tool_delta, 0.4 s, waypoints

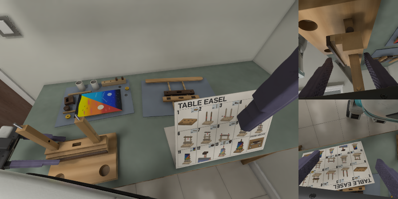R 200 142 73, 0 100 0, -99 0 17, 128. L -331 461 146, 80 58 15, -18 -1 98, 72. Base. Head 10 50. Camera 1364, 0 77 64, 100 0 0

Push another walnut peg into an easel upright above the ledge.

R500500500 L508531438515516532457 B500500500
